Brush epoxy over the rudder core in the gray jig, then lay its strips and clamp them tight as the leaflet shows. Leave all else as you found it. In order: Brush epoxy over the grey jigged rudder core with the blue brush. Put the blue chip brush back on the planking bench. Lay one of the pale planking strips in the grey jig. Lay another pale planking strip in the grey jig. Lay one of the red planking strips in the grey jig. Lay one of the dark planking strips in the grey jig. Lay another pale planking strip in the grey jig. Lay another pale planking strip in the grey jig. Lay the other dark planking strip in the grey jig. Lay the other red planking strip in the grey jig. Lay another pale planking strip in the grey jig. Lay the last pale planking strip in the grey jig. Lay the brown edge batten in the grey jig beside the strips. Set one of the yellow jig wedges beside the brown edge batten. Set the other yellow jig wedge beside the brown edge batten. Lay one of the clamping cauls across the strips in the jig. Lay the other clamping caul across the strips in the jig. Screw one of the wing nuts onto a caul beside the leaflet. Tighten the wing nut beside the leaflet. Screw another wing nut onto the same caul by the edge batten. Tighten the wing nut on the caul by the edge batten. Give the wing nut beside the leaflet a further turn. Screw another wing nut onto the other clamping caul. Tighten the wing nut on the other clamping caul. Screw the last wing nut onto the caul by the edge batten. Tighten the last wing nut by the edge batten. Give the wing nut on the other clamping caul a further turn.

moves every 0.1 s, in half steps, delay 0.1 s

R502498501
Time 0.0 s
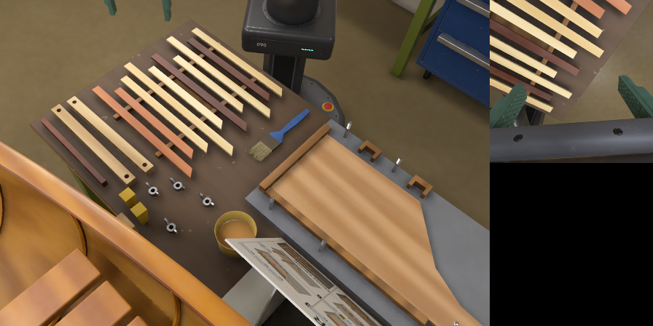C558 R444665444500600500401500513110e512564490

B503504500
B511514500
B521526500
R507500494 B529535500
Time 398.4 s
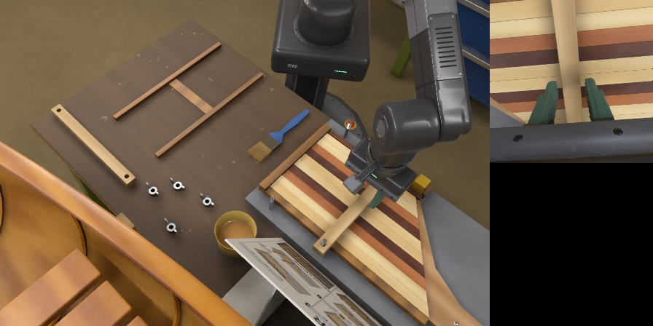C558 R560695351500600500427500569032e565579424

hold
hold
hold
hold
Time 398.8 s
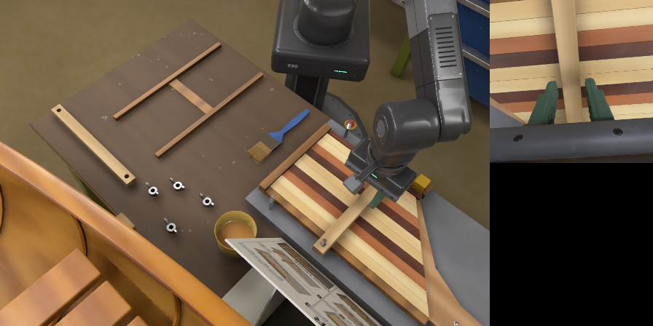C558 R560695351500600500427500569032e565579424

hold
hold
hold
hold
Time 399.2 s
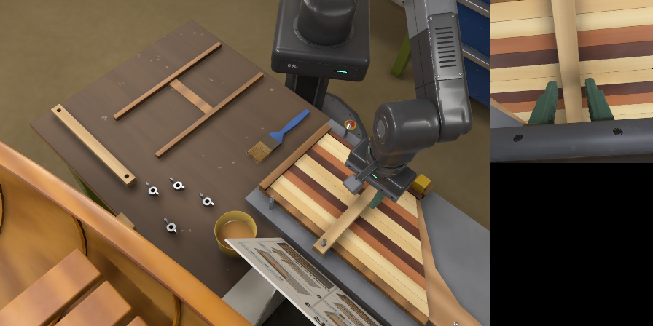C558 R560695351500600500427500569032e565579424

hold
hold
hold
hold
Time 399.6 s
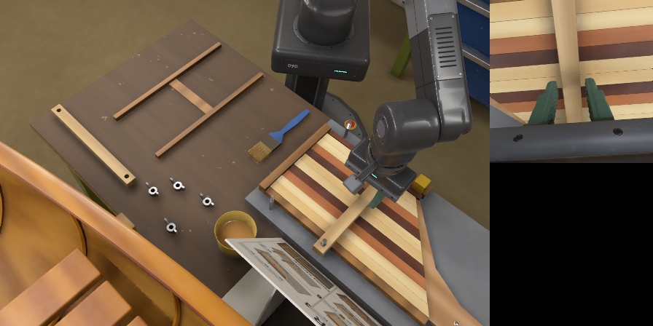C558 R560695351500600500427500569032e565579424

hold
hold
hold
hold
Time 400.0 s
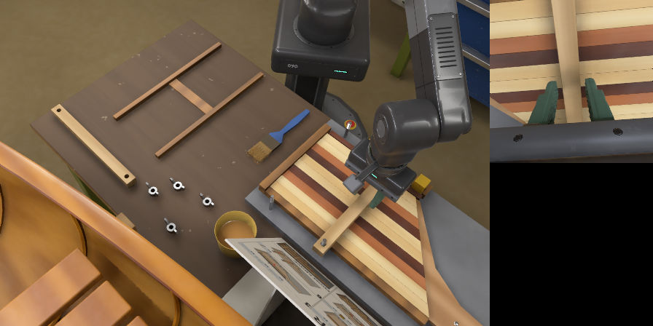C558 R560695351500600500427500569032e565579424

hold
hold
hold
hold
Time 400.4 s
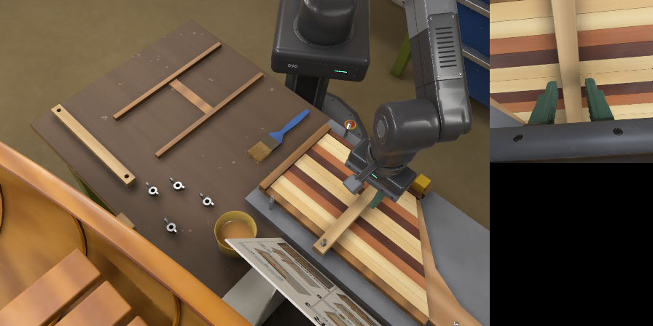C558 R560695351500600500427500569032e565579424

hold
hold
hold
hold
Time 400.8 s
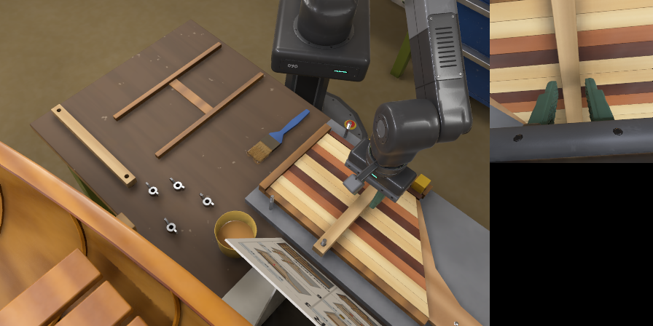C558 R560695351500600500427500569032e565579424

hold
hold
hold
hold
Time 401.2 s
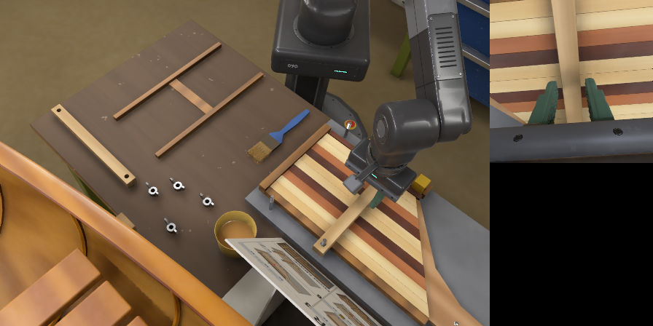C558 R560695351500600500427500569032e565579424

hold
hold
hold
hold
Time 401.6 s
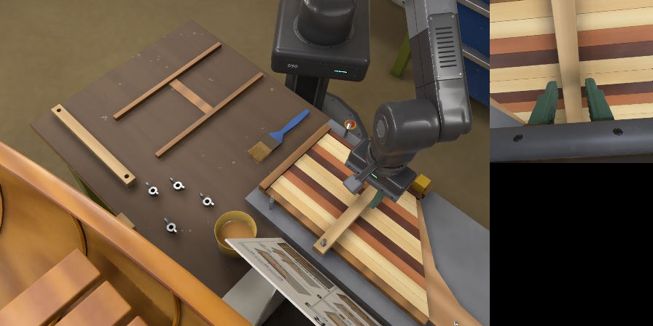C558 R560695351500600500427500569032e565579424

hold
hold
hold
R473490508
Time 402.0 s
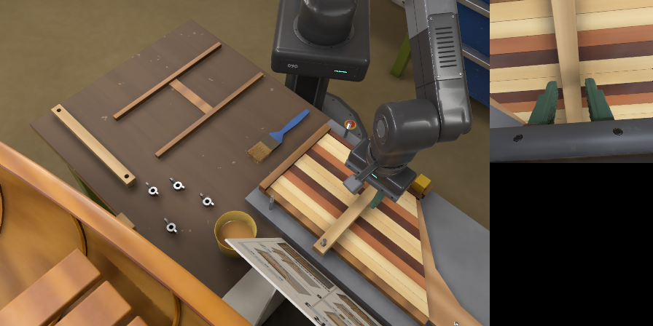C558 R560695351500600500427500569032e565579424

R444484516
R418486525500490500500
R402492529500480500500
R394496530500472500500
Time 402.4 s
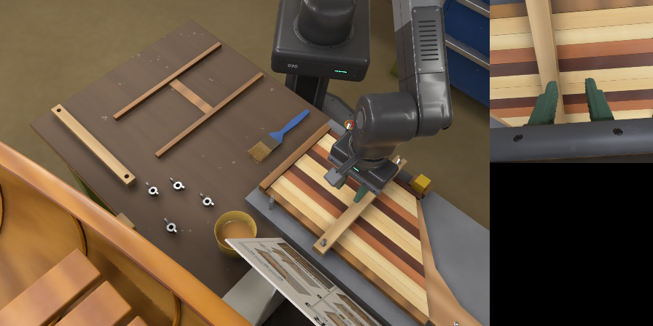C558 R546693354500600500424500565032e557576427

R394498530500464500500
R395498532500462500500
R395498532501462502500
R395498532501462502500
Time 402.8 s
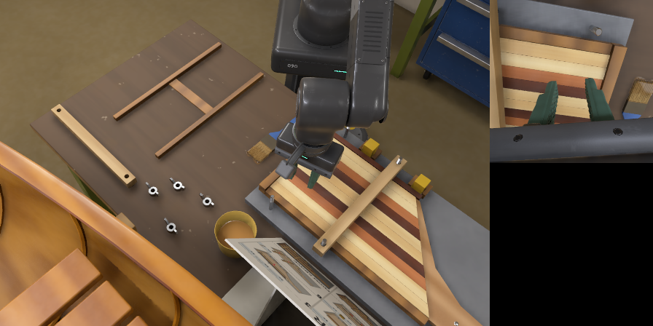C558 R523692361501600500410501543032e546575429

R396498529500462500500
R396498529500462500500
R396498529501462502500
R397498531501460502500
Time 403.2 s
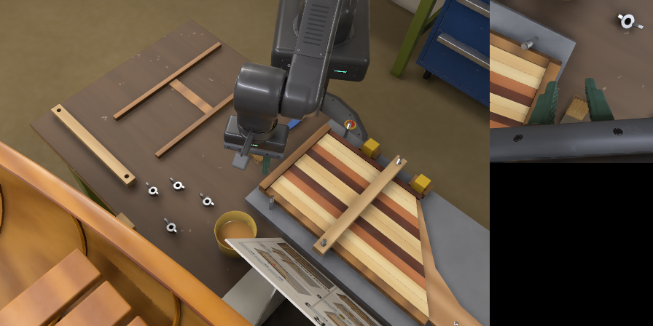C558 R500692367501600500401501515032e535576430

R397500531501460502500
R396500529499462502500
R397498531500462500500
R397498531500462500500
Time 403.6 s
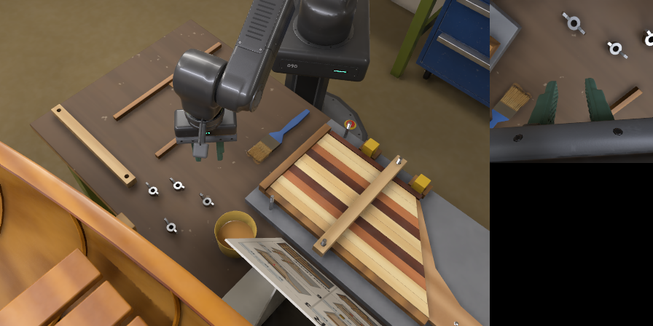C558 R477692373500600500401500486032e523579431

R396500529501462502500
R396498529501462502500
R397498531501462502500
R397502531499462502500
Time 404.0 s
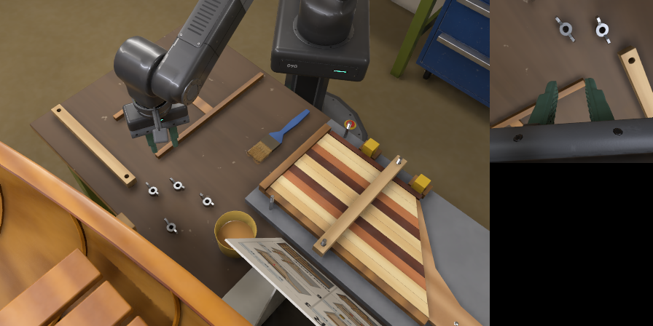C558 R454692379501600500409501458032e510585432

R398506530498462501500
R400516530500462500500
R404528527501464502500
R413538524501476502500
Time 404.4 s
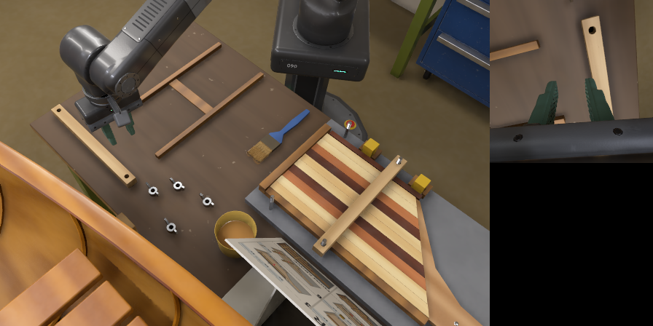C558 R431695386501600500425501434032e496594432

R427538522501490502500
R449530516
R470520511
R487508506
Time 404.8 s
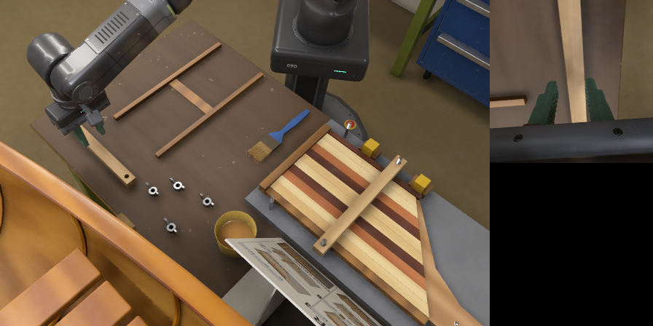C558 R417703390500600500431501428032e488603431

hold
hold
hold
hold
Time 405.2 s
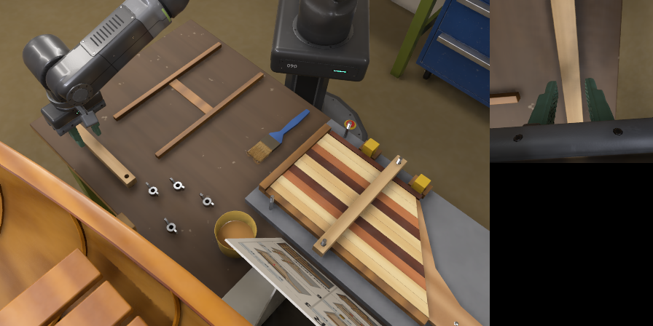C558 R415704390500600500430500428032e487603431

hold
R504498501
R506498500
hold
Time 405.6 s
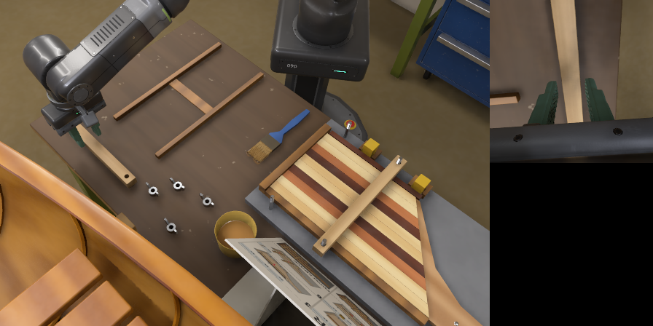C558 R416704390500600500430500428032e488603431

hold
hold
hold
hold
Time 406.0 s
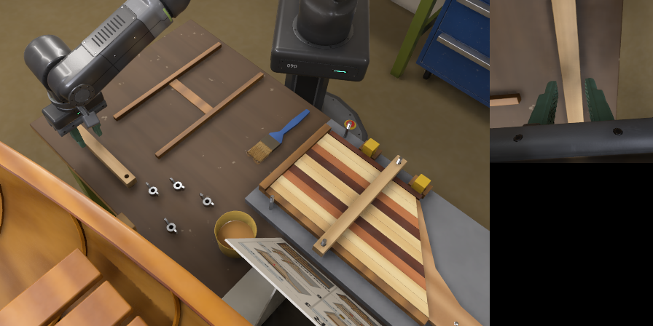C558 R416704390500600500430500428032e488603431

hold
hold
hold
hold
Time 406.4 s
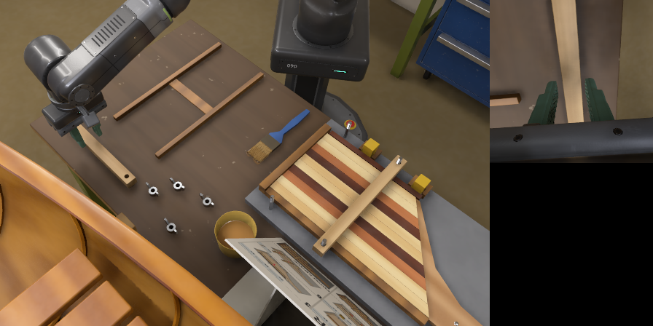C558 R416704390500600500430500428032e488603431

hold
hold
hold
hold
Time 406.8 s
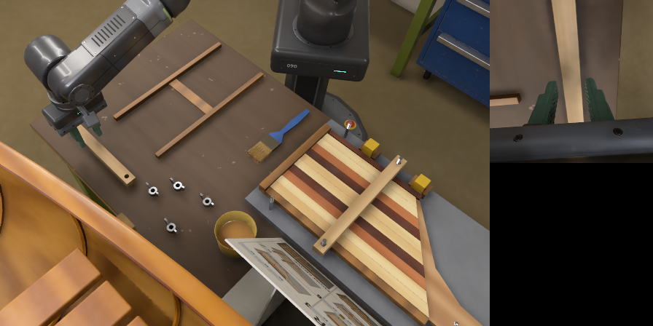C558 R416704390500600500430500428032e488603431

hold
hold
hold
hold
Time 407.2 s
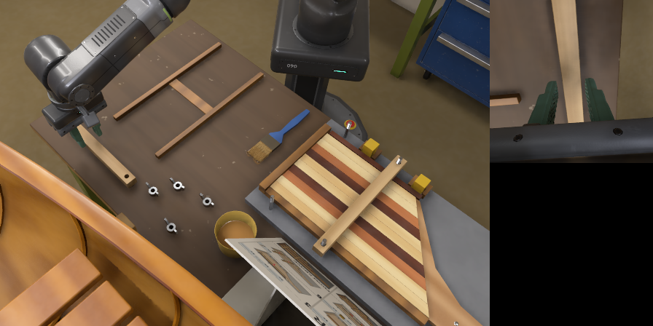C558 R416704390500600500430500428032e488603431

hold
hold
hold
hold
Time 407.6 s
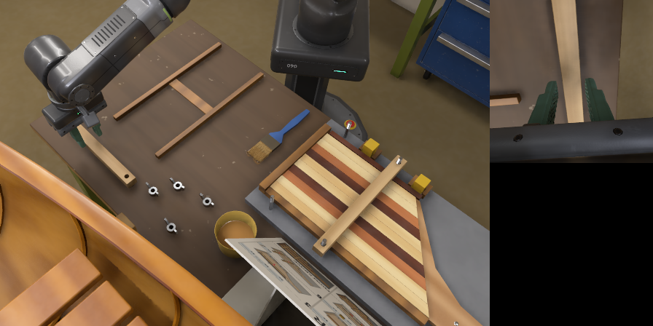C558 R416704390500600500430500428032e488603431

hold
hold
hold
hold
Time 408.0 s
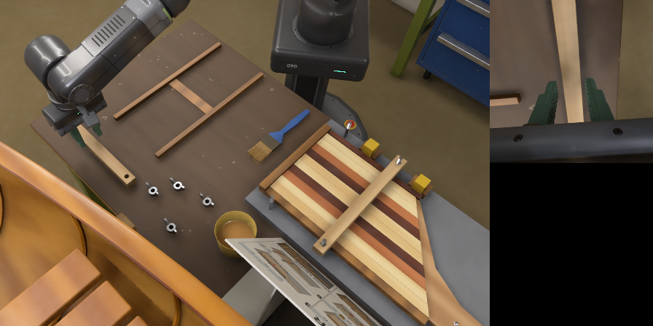C558 R416704390500600500430500428032e488603431

hold
hold
hold
hold
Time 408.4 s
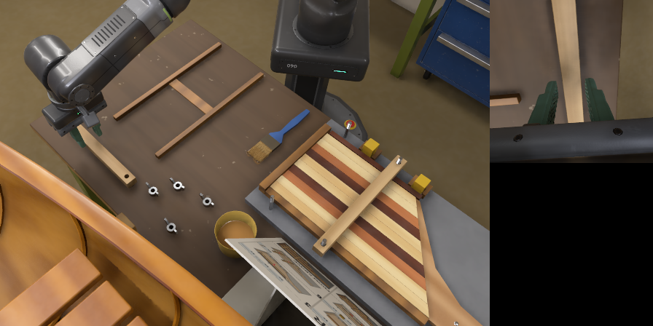C558 R416704390500600500430500428032e488603431

hold
hold
hold
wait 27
R501506502500498500500
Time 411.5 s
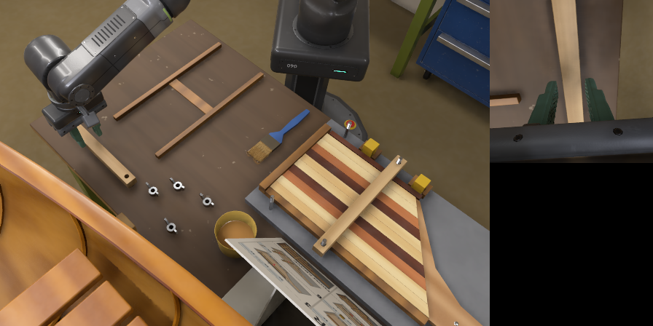C558 R416704390500600500430500428032e488603431

R501514502
R501516502
R502510501
R502508501498500501500
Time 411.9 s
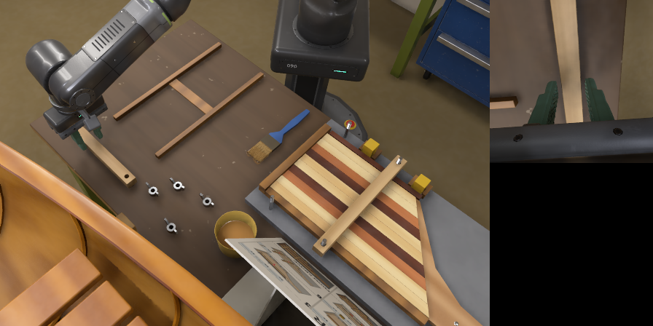C558 R416707390500600500431500428032e487604430

R502508501
hold
hold
R502498501500500500468
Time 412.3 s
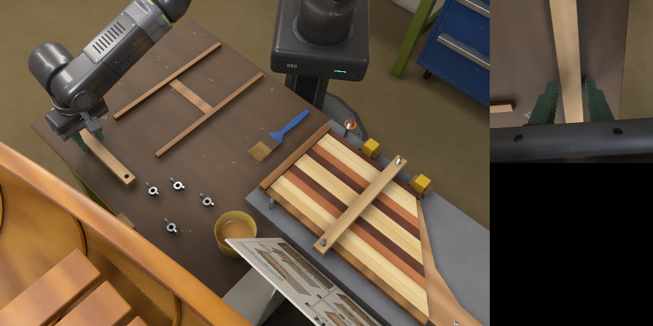C558 R416708390500600500431500428032e487605430

hold
hold
hold
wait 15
R513472501
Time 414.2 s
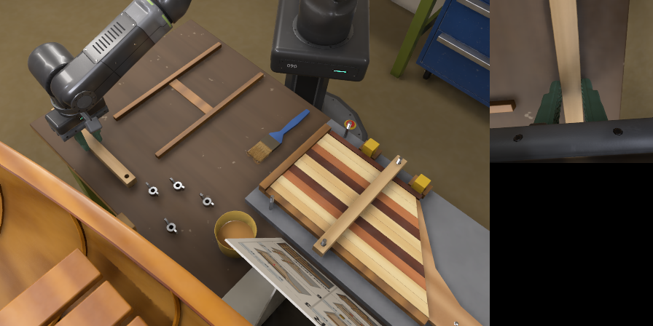C558 R416709390500600500431500428023e487605430

R527446499500502500500
R543426496500512500500
R552422494500522500500
R564430492500530500500
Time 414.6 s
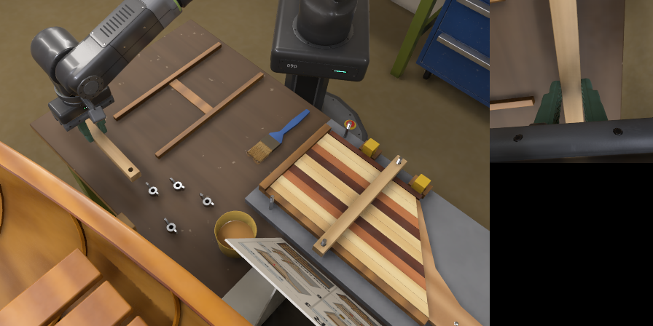C558 R424695389500600500425500434023e495594433

R574444492500536500500
R585464491500538500500
R590478489500536500500
R594490488499536498500
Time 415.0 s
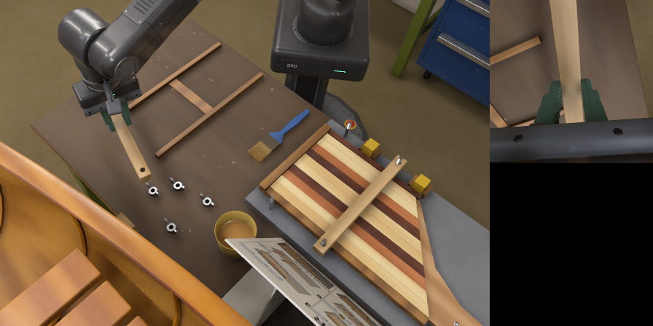C558 R441687386499600500410499457023e507584436

R594496488499538498500
R592498489500538500500
R594496488500536500500
R595498490499536498500
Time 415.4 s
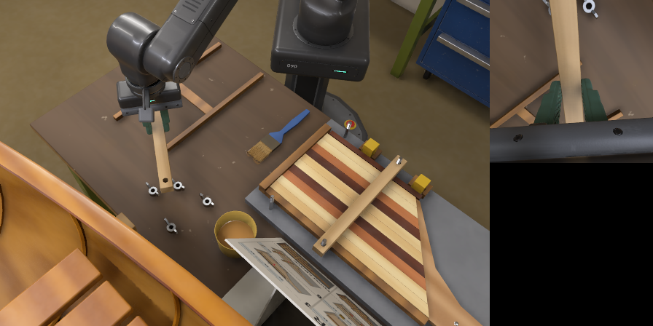C558 R462686383499600500401499484023e519577437

R595498490499538498500
R594498488500538500500
R594498488500538500500
R592496489499538498500
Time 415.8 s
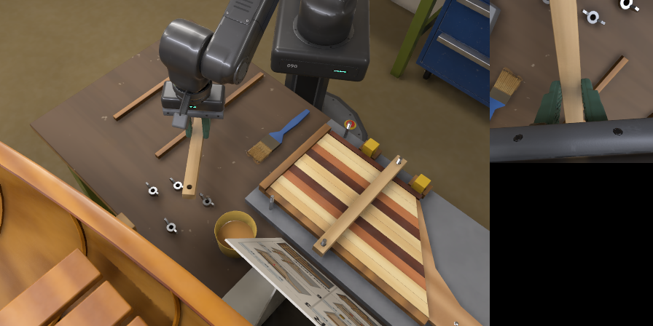C558 R482686381499600500401499513023e529572439

R592496489499536498500
R594498488500536500500
R595498490500538500500
R593498491499538498500
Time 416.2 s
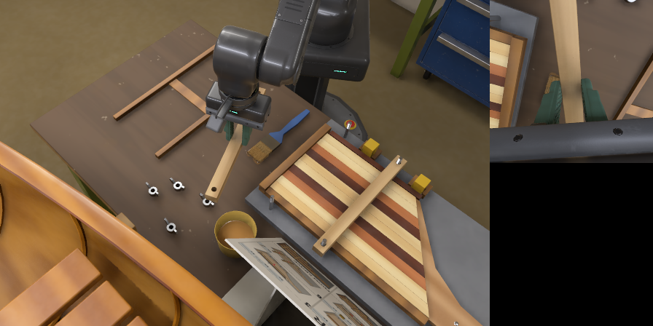C558 R502686378499600500409499541023e539569440

R592498489499538498500
R592498489499538498500
R593498491500534500500
R589502490500524500500
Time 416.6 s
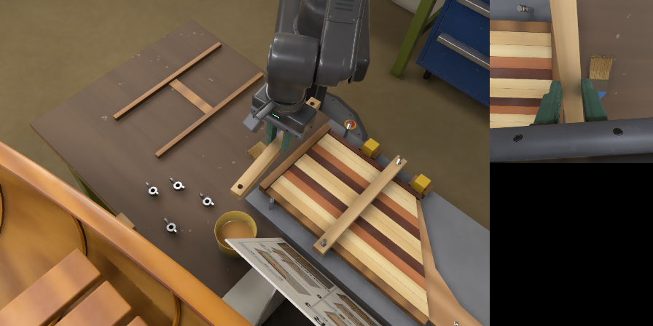C558 R523686375499600500423500564023e548568442

R580506490499514498500
R559510494
R534510497
R515506500
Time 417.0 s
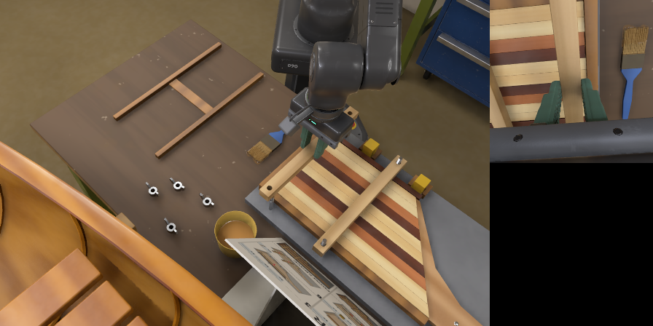C558 R536688373500600500427500569023e553568441

hold
R501498502
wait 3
R499498502
hold
hold
R499498502
